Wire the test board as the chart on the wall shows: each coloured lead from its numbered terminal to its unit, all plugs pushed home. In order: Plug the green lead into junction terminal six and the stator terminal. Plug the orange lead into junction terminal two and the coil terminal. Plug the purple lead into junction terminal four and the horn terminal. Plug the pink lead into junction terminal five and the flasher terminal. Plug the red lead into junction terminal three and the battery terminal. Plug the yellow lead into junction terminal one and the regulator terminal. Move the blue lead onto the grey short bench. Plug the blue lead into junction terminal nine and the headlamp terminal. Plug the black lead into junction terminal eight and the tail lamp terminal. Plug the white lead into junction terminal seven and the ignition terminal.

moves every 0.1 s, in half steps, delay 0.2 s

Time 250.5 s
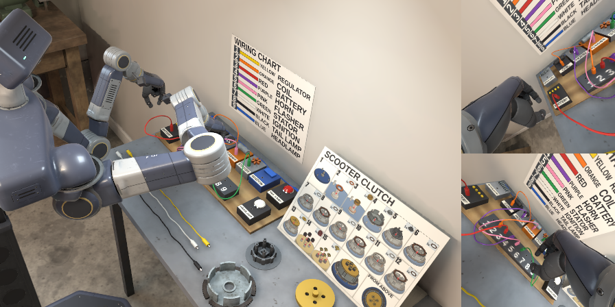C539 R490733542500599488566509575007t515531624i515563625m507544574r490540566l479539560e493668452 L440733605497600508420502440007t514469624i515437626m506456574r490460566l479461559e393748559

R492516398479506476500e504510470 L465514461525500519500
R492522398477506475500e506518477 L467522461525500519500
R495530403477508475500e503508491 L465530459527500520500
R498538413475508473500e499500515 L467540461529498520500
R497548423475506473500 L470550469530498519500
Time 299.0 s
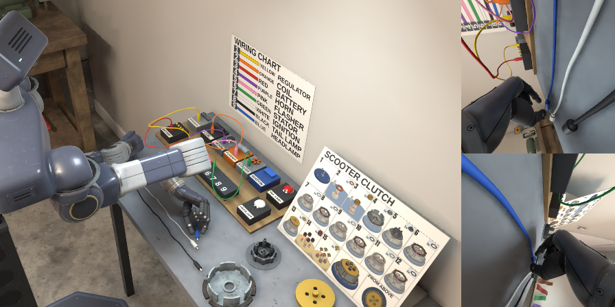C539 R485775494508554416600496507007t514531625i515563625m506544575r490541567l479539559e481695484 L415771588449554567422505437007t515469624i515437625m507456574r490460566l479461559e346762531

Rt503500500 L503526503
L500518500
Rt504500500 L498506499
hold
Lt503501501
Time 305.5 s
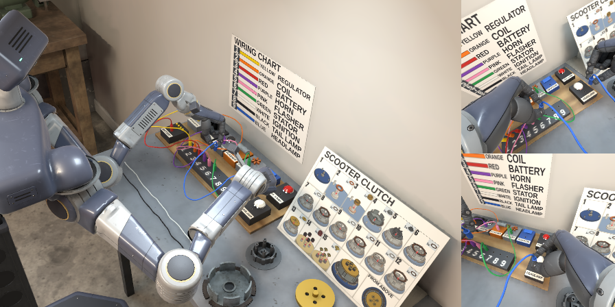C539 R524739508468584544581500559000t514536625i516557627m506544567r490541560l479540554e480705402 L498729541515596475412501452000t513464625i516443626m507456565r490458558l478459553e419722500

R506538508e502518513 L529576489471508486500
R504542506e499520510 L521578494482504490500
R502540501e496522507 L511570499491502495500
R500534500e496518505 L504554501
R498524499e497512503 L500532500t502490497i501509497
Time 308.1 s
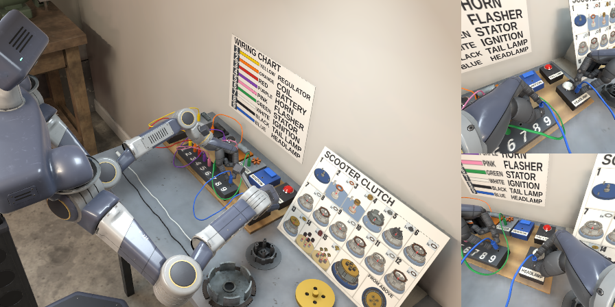C539 R527757510467583545581501559000t514536625i516558627m506544567r490541560l479540554e479716406 L509756538521584450409498459000t513464625i516442626m507456567r490458559l479459554e416730506

R497506501 L497506501
hold
hold
Rt501509497l500500501
Rt501510497i501491497l500501500
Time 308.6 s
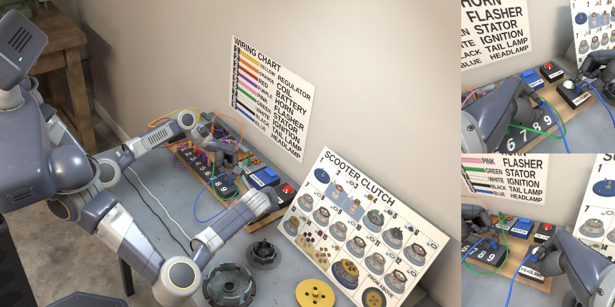C539 R527758510467583545581500559000t515536625i516557627m506544567r490541560l479540554e478717406 L509758538521584450409498459000t513464625i516442626m507456567r490458559l479459554e416731506

Rt501511497i501490497m500500499r500501499
Ri501489497m500500498r500501498l500501498
Rt501511496i502488496m500500497
R496500501r500501497l500500498 L498492499
Rm500501498 L496482501
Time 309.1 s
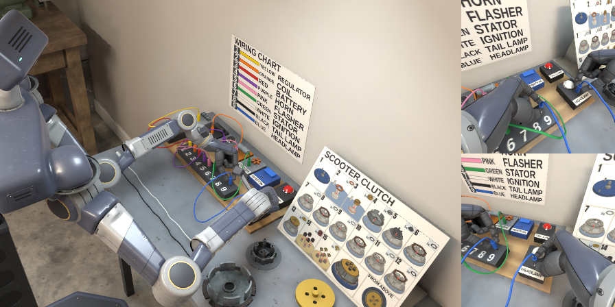C539 R527758510467583545581500559000t515536625i516558627m506544567r490542559l478541554e478717406 L509758538521584450409498459000t513464625i516442626m507456567r490458559l479459554e416731506

Rt501511497i502490497m500501498l500500499 L496482501
Rt501509498i501491498m500500499
Ri501492498r500500501
Ri501491497m500499502l501500501
Rt501511496i502489496
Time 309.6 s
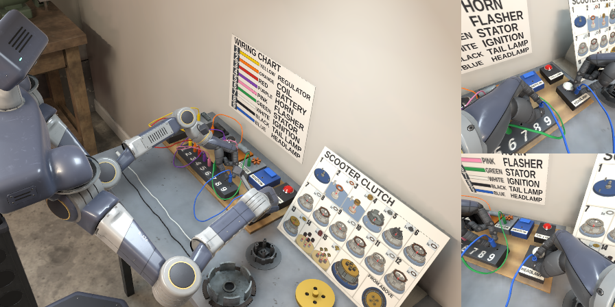C539 R527758510467583545581500559000t514536625i516558627m507545563r490543556l478541552e478717406 L509755538521584450409498459000t513464625i516442626m507456567r490458559l479459554e417730506

Ri502489496m500500501 L498502499
Rm500501499r500500499l500500499 L499506496
Rt501509497i501491497 L499508496
Rt501507498i501493498m499500500r500499500l500499500 L501508498
Rm500499502r500499502l501499502 L499508502
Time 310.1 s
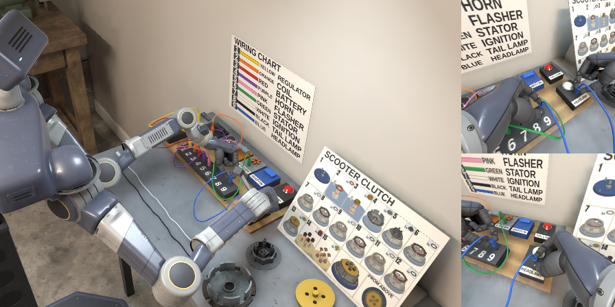C539 R527759510467583545581500559000t514536624i516557626m507545564r490543557l478541552e478717406 L509756537521584450409498459000t513464625i516442626m507456567r490458559l479459554e416731506

Rm500499503 L497508501
Rr500500502l501500502 Lt503492498m500500501r500501501l500500501
hold
hold
L497500501
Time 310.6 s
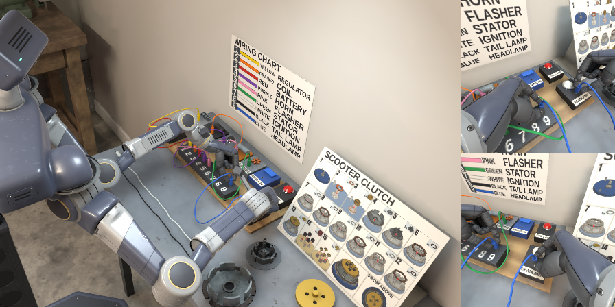C539 R527759510467583545581500559000t514536624i516558627m506544567r490542559l479540553e478717406 L509758537521584450409498459000t514464625i516442626m507456567r490458560l479460554e416731506

hold
L497500501
L497502501
Le504494499
hold
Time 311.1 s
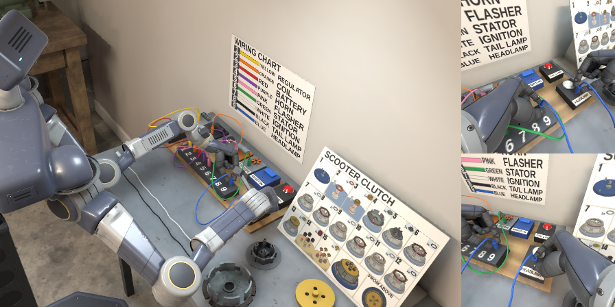C539 R527759510467583545581500559000t514536624i516558627m506544567r490542560l479540554e478717406 L509758538521584450409498459000t515464625i516442626m507456568r490459560l478460555e416731506

hold
Lt500492498i501508498
Rt501509498i500491498m500500501r500499501l500500501 Lt500490497i502510497
R497502501t502513496i502487496m500500499r500500499l500500499 L496502499t500484495i502516495m500500499r500500499l501500499
R498506499t502514495i502486495m500500498r499501498l500501498 L494506500t502478491i504522491m500500498r500499498
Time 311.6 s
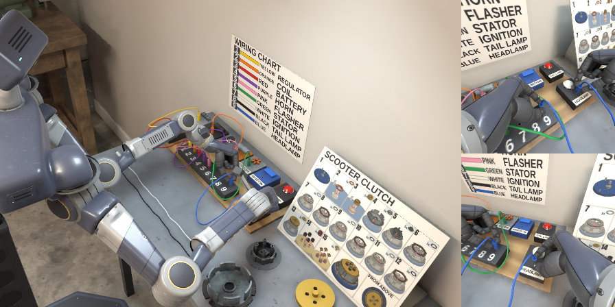C539 R527759510467583545581500559000t514536624i516558627m506544567r490542560l479540554e478717406 L509759538521584450409498459000t515464625i516442627m507456568r490459560l478460555e416730506

R498516499t502516495i503483494m500500497r499501497e501502503 L493514502t502474489i504526489m500500497r500499497l500499498
R498524499t502519493i502481493m500500497l500501498 L495522502499500502500t503474488i505527488m500500497l500499498
R498526499t502521492i503479491m500501498r500501498 L496524501r500499498
R498526499t502523491i504476490m500501498 L498524499t502475489m500499498r500499498l500500498
Rt502525490i505474489 L498518499
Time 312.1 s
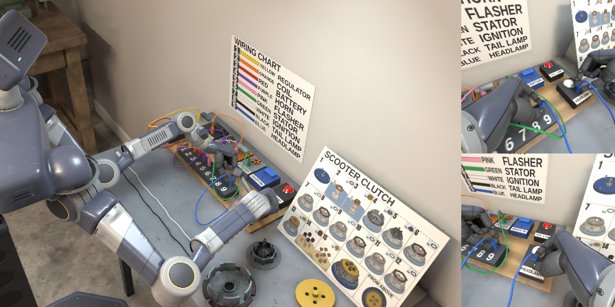C539 R527760510467583546581500558000t515537624i516557627m506544565r490542557l478541552e478717406 L509760538521584449409498459000t515462624i516442627m507456565r490458558l478459553e416731506

Rt501526489i505474488
R495510502 L498508499
R495502502i505474488 L499500497
R494500504 L499498497
hold
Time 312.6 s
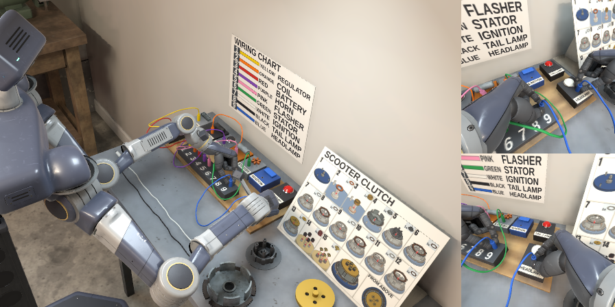C539 R528761509467582546581500558000t517537624i516557626m506545563r490543556l478542551e478718407 L509761538521584449409498459000t515462624i517443627m507455563r490457556l478459551e416732506

hold
hold
R496500501t500516494i503484494 L498498499t502484495i502517494
R494498500t500503499i500497499 L498496499t500497499i500503499
Rt500499500i500501500 Lt500501500i500499500
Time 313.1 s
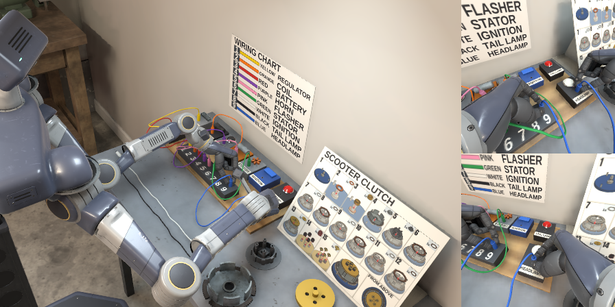C539 R528761509467583545581500558000t516537624i516557626m506545563r490543556l478542551e478718406 L509761538520584449409497459000t514462624i516443627m507455563r490457556l478459551e416732506

R496498501t500497500i499502500 Lt500502500i500497500
Rt500496500i500502499 Lt500503500i500497500
Rt500493500i499505499m500500502r500499501l500499501 Lt501505499i500494499m500500502r500501501l500501501
Rt500496500i500505499m500501504r500500503l500498504 Lt501505500i499496499m500499504r500502504l501502503
Ri500503499m500500505r500499504l500499503 Lt501502500i499498499m500501506r500501504l501502505
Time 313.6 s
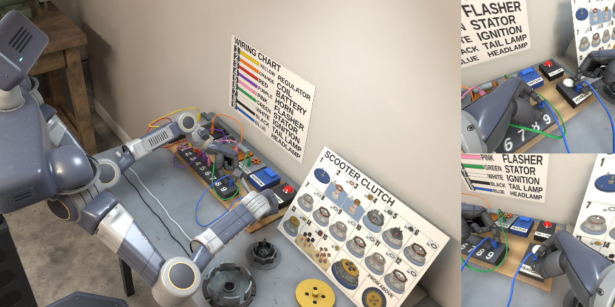C539 R527761509467583545581501559004t516534624i515561626m506545563r490543556l478542551e478718406 L509760537520584449409497459004t513466625i516439627m507455563r490457556l478459551e416731506

Ri500500499m500498508r500499503l501498503 L497496501m500501503r500501507
Ri500499500m500498506r500497504l501499504 Li500501500m500502505
Ri500499500m500500503r500498504l501499504 Lt501500500m499501505r500501505l500499503
Rm500500502 L496498499m499500505
Ri500499500m500500502r500500502 Ll500500503
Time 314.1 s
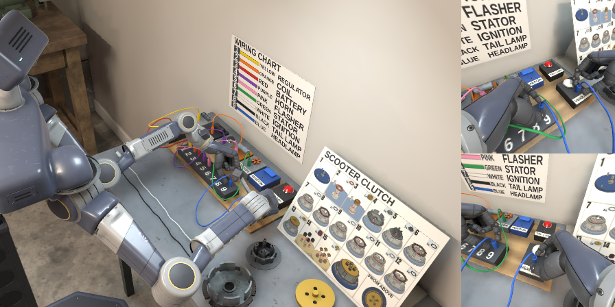C539 R527761509467583545581501559008t516530624i515564625m507543572r490541562l479539557e478718406 L509760537520584449409497459007t514469624i515436626m507457570r490459564l479461556e416731506

Rr500500502l500500501
R499492497r500500502 L497494503m500500501
R502482494 L493486508
R506468489498500499500 L490470516502500501500
R507454485495500496500 L487452519504500501500
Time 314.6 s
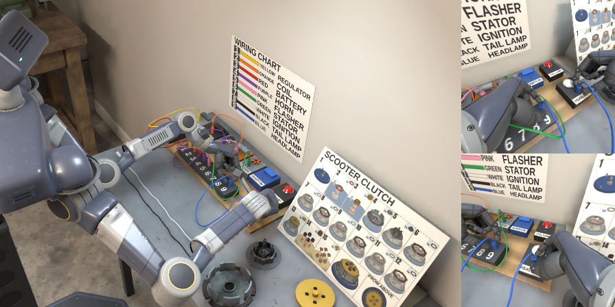C539 R527760509467583545581500559008t516530624i515563625m507544574r490540565l478539559e478718406 L509759538520584449409497459008t515469624i515437626m506456574r490460566l479461559e416731506

R505442487488500492500e516448491 L485440518513498506500
R497440490478500484500e523424493 L484438516523498512500
R490442492474500478500e523420500 L481442513529496514500
R486446491472500478500e518422502 L472446514532496517500
R481450487472500478500e514422503 L461450516532496517500
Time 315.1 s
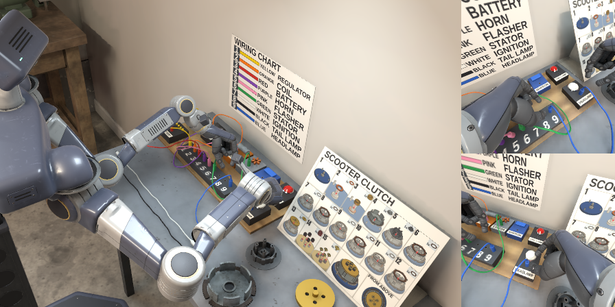C539 R529747505475590535581500558008t516530624i515563625m507544574r490540566l478539559e481706404 L506746543515591461410497457008t515469624i515437626m506457574r490460566l479461559e419727506

R476456483470500477500e509428505 L449454519532496517500e501492490
R471462480469500479500e504436506 L436460520532496517500e495498490
R466468476471500480500e501438504 L425468523532498517500e487510494
R459478471472500478500e497444503 L413482527532498517500e482526496
R456484468472500478500e495448502 L407488530530496517500
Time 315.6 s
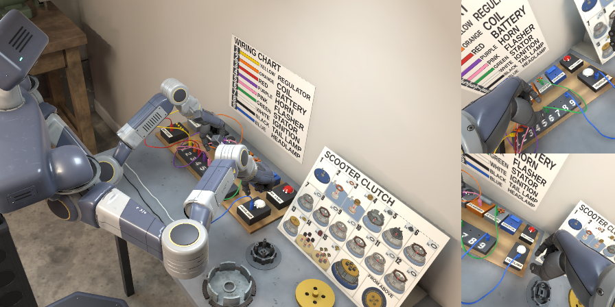C539 R524735500495600508581499558008t516530624i515563625m507544574r490540566l478539559e484685403 L492734549501600491412497452008t515469624i515437626m506457574r490460566l479461559e419725503

R452492467473502480500 L403496530530496519500
R453498465475502481500e500486506 L399504535528496518500
R453506465474500483500e504502508 L400512534528496516500
R455514466472500482500e509500511 L401518530528498516500
R453520465473500480500e512500521 L401524523528498518500
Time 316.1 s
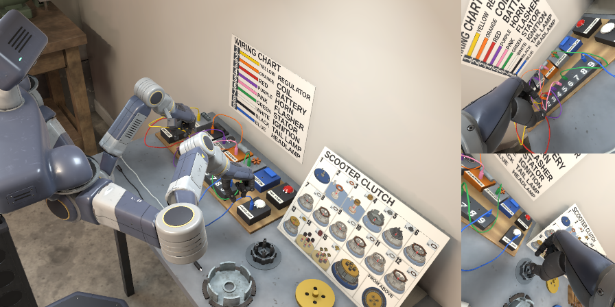C539 R513733489515597483582497558008t516530624i515563625m507544574r490540566l478539559e483674404 L466732558486597519415498448008t515469624i515437626m506457574r490460566l479461559e411735503

R449526464473500480500 L401532519528496518500
R444538460471500480500 L401540513530496517500
R441548461471502480500 L405546506530496517500
R442556465471502480500 L413554500532496519500
R445566469471500480500e536546599 L421564496532496519500
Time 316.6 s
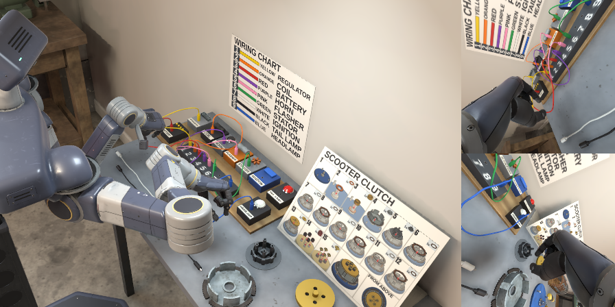C539 R501740478532585459581497558008t516530624i515563625m507544574r490540566l478539559e486674410 L439740564472585544416500445008t515469624i515437626m506457574r490460566l479461559e391752507

R449572470470500477500e535564609 L430572495532496517500
R455576472470500477500 L439576492530494517500
R462576474473502480500e507552635 L450572491526494515500
R472572478477502486500e492518649 L461566491523496514500
R482556485485502489500e485518613 L471556492516498510500
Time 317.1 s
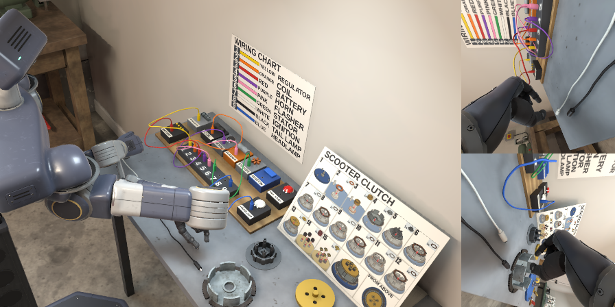C539 R488759468548564439581496559008t516530624i515563625m507544574r490540566l478539559e494689435 L419758563457563565419504442008t515469624i515437626m506457574r490460566l479461559e356762527

R486544491493502496500e488528553 L481544494
R492528493e495520515 L491528495
R498512495 L497512497
L499502497
hold
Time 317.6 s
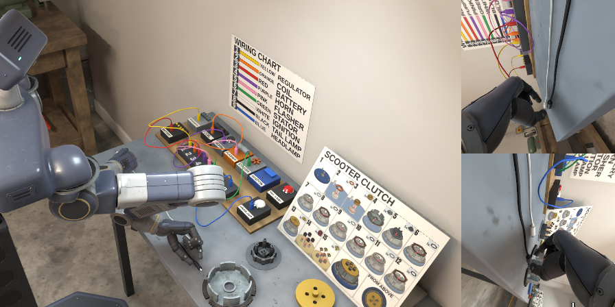C539 R485771465551554434581496559008t516530624i515563625m507544574r490540566l478539559e492695459 L414769562453554570419505442008t515469624i515437626m506457574r490460566l479461559e347761537

hold
hold
hold
L501500498
hold
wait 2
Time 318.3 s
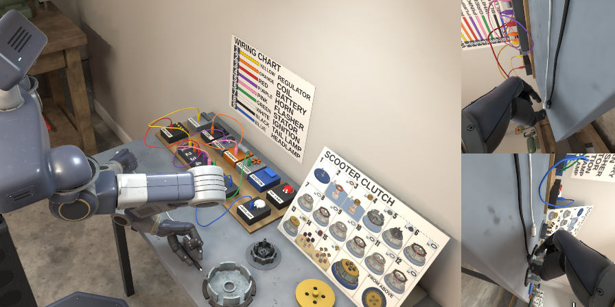C539 R485771465551555434581496559008t516530624i515563625m507544574r490540566l478539559e492695459 L414770562453554570419505442008t515469624i515437626m506457574r490460566l479461559e347761537

R498504499 L497508501
R498512499 L495520502
R498520499 L495528502
R498524499e496528492 L497528501
R498516499 L498518499
Rt501500500
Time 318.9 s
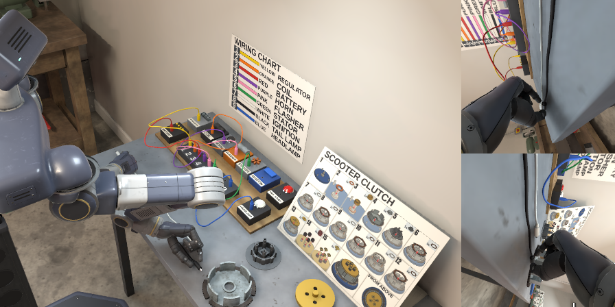C539 R485773465551554433581496559008t516530624i515563625m507544574r490540566l478539559e492697459 L414773562453554570419505441008t515469624i515437626m506457574r490460566l479461559e346761538

Rt502500500
Rt503500500 Lt503501500i500502499
Rt503503500i501496500 Lt503497501i501506500
Rt502504500i500495500 Lt503496501
Ri501495500
Rt502505500i501493499 Lt502493499i501509499
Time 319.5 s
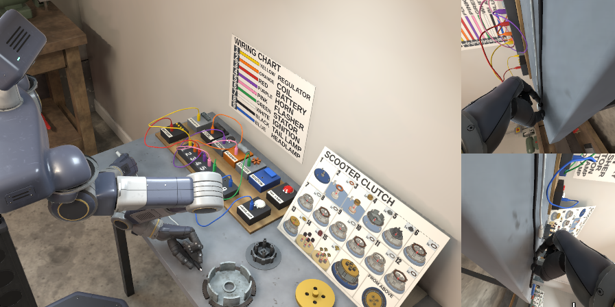C539 R485775465551554433581495559007t513531624i515563625m507544574r490540566l478539559e492700458 L414775562453554570419506441007t512469624i515436626m506456574r490460566l479461559e346760539

Rt502504500i501492499 Lt503492499i502510499
Rt502504500 Li501510499
Rt502505500i501492499 Lt502498500
R497504497t502503499i501494498 Lt502495498i502512496m500500499
R500496500t502507498i502489497m500500499r500500499l501500499 L500498500t503490496i503516494m500500497r500500497l500500498
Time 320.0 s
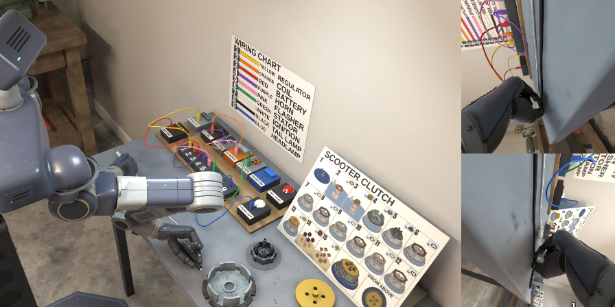C539 R485775465552554434581495559002t513535624i515560627m507544574r490540566l478539559e492700458 L414775562453554570419506442000t513463625i515439627m506456574r490460566l479461559e346760539

R504488501502502501500t503511496i503485494m500500497r500500497l501500497 L503488499t503488496i503518494l501500497
R506476506509506499500t502509497i502489496 L503476499492502497500t502489496i503515495m500500497
R509464510516510495500t501505498i501494498m500500497r500500497e506470489 L504466499490504492500t501492497i501509497m500500497r500500497l501499498
R514454515524514491500t500504499i500496499m500500497r500500497l500500498e504454501 L507454498486506487500t501495499i501506498m500500497l500500498
R520448522529516489500t500505499m500500497l500501498e504446499 L511442499483506482500m500500497r500500497l500499498
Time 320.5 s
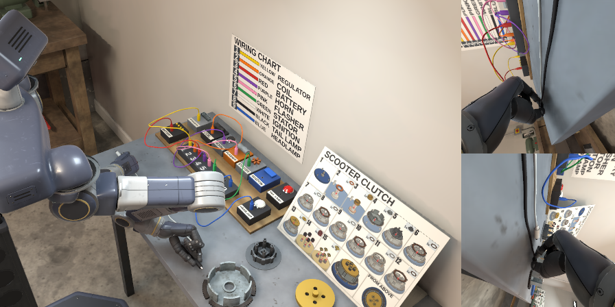C539 R486773466550556434582494557000t515535624i516557626m507544571r490540563l479539557e492698457 L415772562454556569419505442000t514464625i516443626m506456571r490460563l479461557e346761538

R525446525532516488500r500501498e502446494 L513436500482508477500t501493498r499499498e505502491
R529446527532516488500e501450490 L514436496485510476500r499499499e513504486
R531446532532514486500e502458482 L518434496487510477500e524508474
R535446533532514486500e502464475 L522432497487508477500e534506463
R540446532532512486500e500466475 L525434494487510477500e542504457
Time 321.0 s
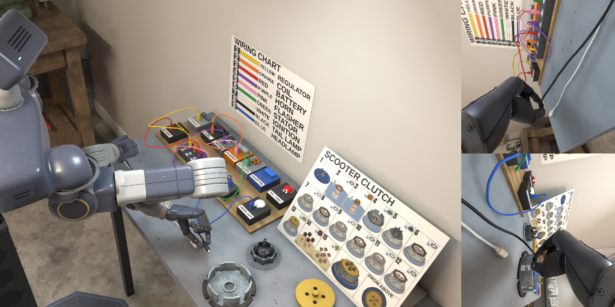C539 R492759473547568444587472540001t514535625i516558626m507544568r490541560l479540555e493684455 L419758561470573562416511447000t514465625i516442626m506456568r490459560l479460554e348761535

R542446533532512486500e500466475 L528436493486512478500
R541446535534512488500 L530436493486512478500
R542448533534512488500 L531434496486512480500
R545452534534512488500 L536434493483514482500
R547454537535512489500e498484482 L543436491482516483500e610470430
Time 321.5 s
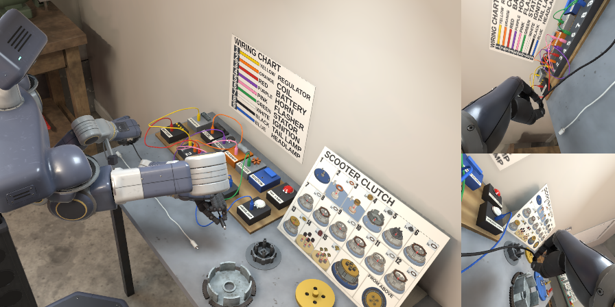C539 R503745483550577461586452517001t514535625i516558626m507544568r490541560l479540555e493675448 L428740560493584553415522453000t514465624i516442626m506456568r490459560l479460554e361762523

R548456538535510489500e496486486 L551444492480516485500e614456439
R550458540535510491500e498492487 L558452492477516488500
R546460545536512493500e500500494 L562456492474516489500
R540464550535512495500e501506503 L568462493471518492500
R538472551533510496500t500507498i501494498e502508507 L570472492470518496500
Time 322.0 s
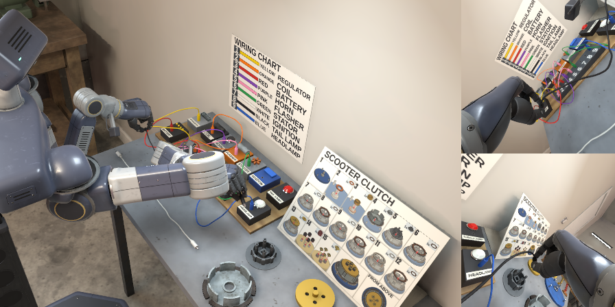C539 R517733494555582481582443490001t514535625i516558626m507544568r490541560l479540555e493671442 L442725557512593536412526461000t514465624i516442626m506456568r490459560l479460554e391751506

R538480549530510500500m500500499r500501499e503512510 L568480492467516497500
R538486543529510501500t500508497i501493498m500500498l500501499e503516510 L569488490464514500500t501492498i501507498
R538490536527512503500t501509497i501492498r500501498l500501498e503516510 L569492490465514503500t501491498i501508498r500499500
R535498533524510504500t501510497i501491497m500500497r500501498 L567498489465512503500t501492498i501507498
R531502532523510506500t501508497i501491497m500501498l500501498 L564502492465510503500t501491498i501508498m500500499r500499499
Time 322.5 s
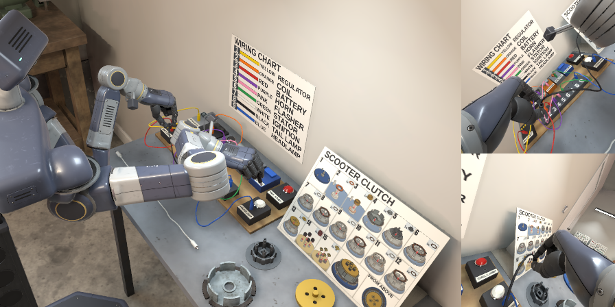C539 R529726508554584501578449464000t514535624i516558626m507544567r490541560l479540554e493673444 L462718554518598504407518468000t514464624i516442626m506456568r490459560l479460554e413733504

R530504529523512506500t501509497m500501498r499501498 L561510493463510502500t501490497i501509497l500500499
R527506526521512507500t501506498i501494498 L558516492463510502500i501510497m500499498r500499498
R525508525520512509500t501508498i501493498e501518517 L558520492464508500500t501489496i502511496m500500497r500499498l500499498
R525512525520514509500t501505499i501496499m500499501r500500501l501499501e499516521 L558524492465506499500t502490497m500500497r500499498
R525518525521516512500m500499502r500499502l501499502 L556534490471506499500m500500497r500499498l500499498
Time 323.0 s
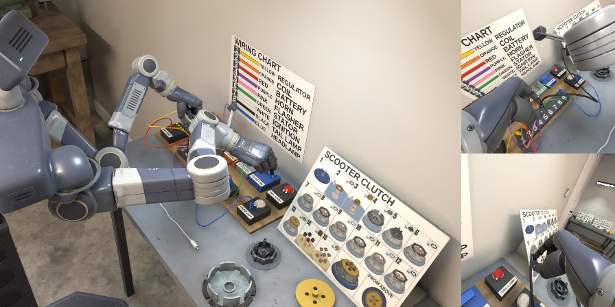C539 R539727516550586513576464446001t514536624i516557626m507545564r490543557l478542552e494680448 L480719550512594469403504475000t514464625i516442627m506456567r490458559l478460554e423721508

R523526525523518512500m500499503r500499503 L554544489478504497500m500499498
R522534522526520511500t502505499i501493498 L549554491
R519540519527522509500 L542562493
R514546515525522506500 L534568493e491518501
R511552512522518503500l500500501 L528572493e491518501
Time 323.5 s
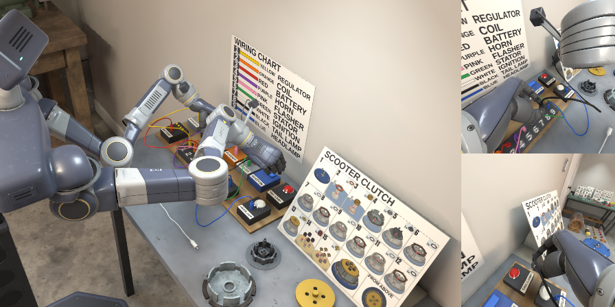C539 R547735524543587526567488426001t514535624i516558626m507544567r490542560l479541554e493689456 L497731546511584447402499480000t514464625i516442626m506455563r490457556l478458551e425719513

R509558511513510500500 L523576493e489524502
R505564510m500500501 L516578495e489526507
R500554506 L509564499
R496536501 L502542501
R494516498 L498518499t501491497i501509497
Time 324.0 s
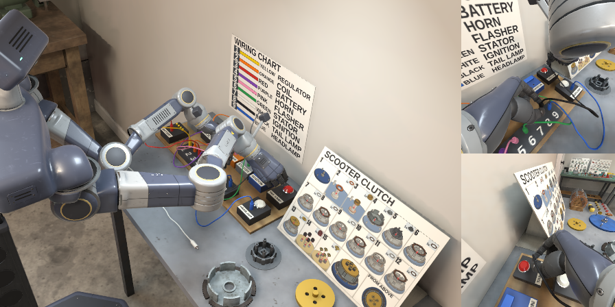C539 R550749528544584532558500419001t515535625i516557626m507544567r490542560l478541555e492697459 L505749544511584447402500479000t514464625i516442626m506455563r490457556l478458551e423723513

Lt501493498i501506498m500501501r500501501l501500501
L496498499t502495499i501508498m500501503r500501502l501501502
R498498499 Lm500501504r500501503
Ll500501502
hold
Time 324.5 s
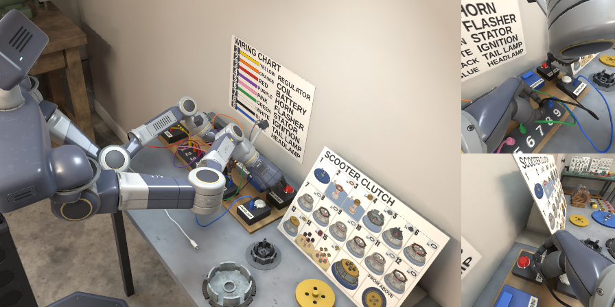C539 R550755528544584532559500419001t515535625i516557626m507544568r490542560l478541555e491700460 L505755544511584447402500479001t514464625i516442626m506456564r490458557l478459552e422726513

L496498501
hold
hold
hold
hold
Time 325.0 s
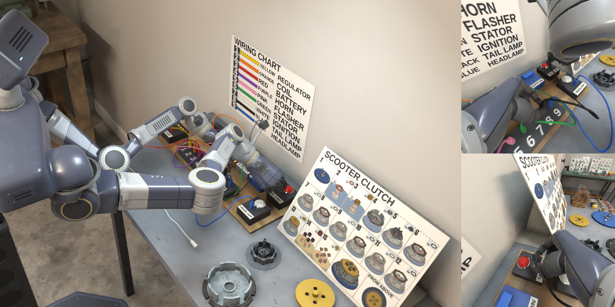C539 R550755528544584532559500419001t515535625i516557626m507544568r490542560l478541555e491700460 L505755545511584447402500479001t515466625i516443626m506456567r490458559l478460554e422726513

R499504497503500503500 L498508499496500505500
R499510496504500506500e501498496 L499516497493500508500
R501510496502500505500 L499514497
R500506500 L496510499
R496504501 L496508501
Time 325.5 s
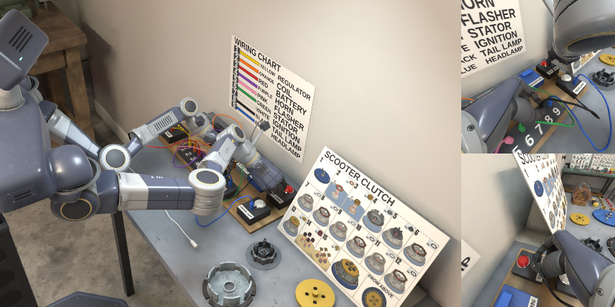C539 R550756527542584533559502419001t515535625i516557626m507544568r490542560l478541555e491700459 L505757544508583445402496479001t515466625i516443626m506456567r490458559l478460554e422725514

R495502502 L496506501
R497502501
hold
L498500499
hold
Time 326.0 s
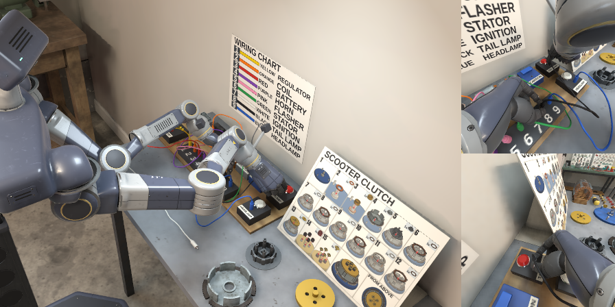C539 R550758527541585533559503419001t515535625i516557626m507544568r490542560l478541555e491700459 L505759544508583445402496479001t515466625i516443626m506456567r490458559l478460554e422726514

hold
hold
hold
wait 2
R496502501t501510497i501490497 L497504501t501488496i502511496m500500501
R494508500t501512496i501488496m500501498r500500498l501500498 L497508503t501486495i502513495m500500499r500500499l501500499
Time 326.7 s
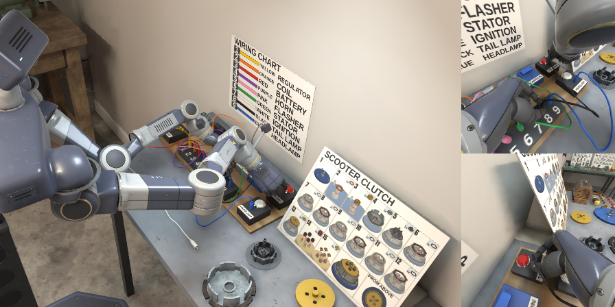C539 R550758527541585533559503419001t515535625i516557626m507544568r490542560l478541555e491700459 L505759544508583445402496479001t515466625i516443626m506456567r490458559l478460554e422726514

R494516500i502488496m500500497r500501497 L497516503t501484495i502515495m500500497r500499498l500499498
R494524500t502515495i503485494l500501498 L495522502t501482494i502517493r500499497
R496526501t502517494i503483493m500500497r500501498l500501498 L496524501t501480493i503519492
R497524501t502519493i503481492 L496526499t502478492i504521491m500499498l500499499
Rt502511496i502489495 Lt502475491i505523490
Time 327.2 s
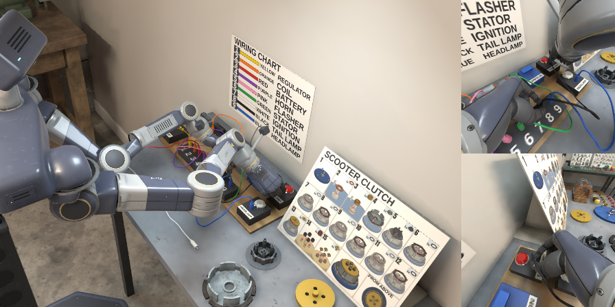C539 R549761527542585533558503419000t515538624i517554625m507544565r490542557l478541552e491702460 L505761545509583445402497479000t516465625i516444626m506456565r490457557l478459552e421727515

Rt502504499i501495498m500500501l501500501 L494516498t502473489i505525488
R502496507t501502500i500497499m500500503r500499502l501499502 L495508496
R502488507t501499502i499505502m499499511r500498509l501497508 L497500497
R502488507t501500502 L497498497
Rt502501501
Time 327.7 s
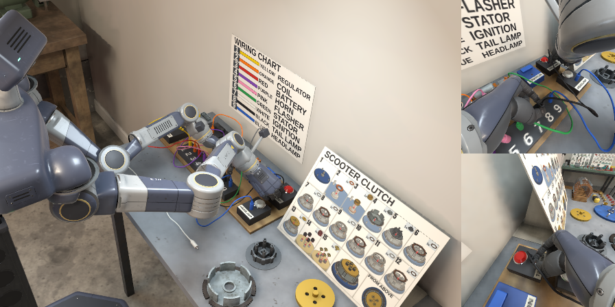C539 R549762527541585533558503419000t513541623i517552624m507544566r490542558l479541553e491703460 L505762544509583445402496479000t516464625i516444626m506455563r490457557l478458551e421727515

Rt503504501 L495500496
Rt504504501 Lt502476491i504523490r499500499
Lt502474489i505526488
Rt504504499i501494498 Lt502478492i504522491
R502496501t504509497i501487497m500500498r500500499l500501499 Lt502482493i503519492
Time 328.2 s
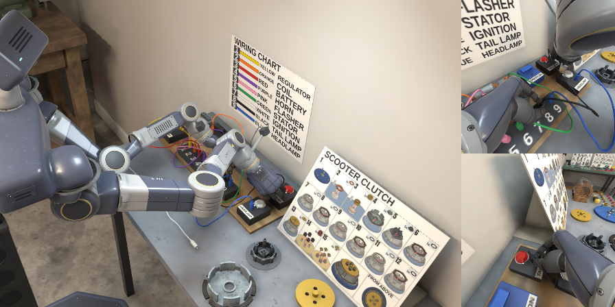C539 R549761527541585533559503419000t511544625i516558626m506543575r490541566l479539559e491702460 L505761544509583445402496479000t515464625i517444626m506455563r490457556l478458551e421728515

Rm500500497r500500497l500501498 Lt501484494i503517493
Lt501485495i502516494
R501496504m500500497r500500497l500500497 L499498497t501486496i500515495
R501496504m500500497r500500497 Lt501487496i501514495
Rm500500497l500501498 Lt501488496
